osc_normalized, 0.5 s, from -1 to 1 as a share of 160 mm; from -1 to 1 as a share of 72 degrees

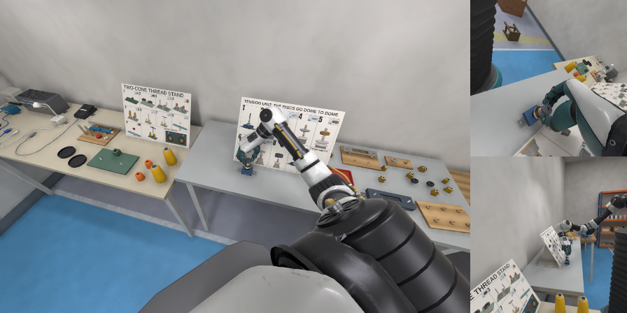R 432 -347 91, 0 0 -100, 27 96 0, 19, tips 14 29 124, 24 62 125, 7 64 126, -10 43 56, -22 42 51. Base. Head -32 50. Camera 56 -46 688, 54 -34 -77, -53 -85 0

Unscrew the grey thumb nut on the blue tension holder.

[0.003, -0.001, -0.001, 0.000, 0.000, 0.000, 0.08, 0.006, -0.076, 0.000, 0.001, 0.096, -0.001, -0.001, 0.090, -0.005, 0.001, -0.010, 0.035, -0.002, -0.013, 0.025, 0.000, 0.000, 0.000, 0.000, 0.000]
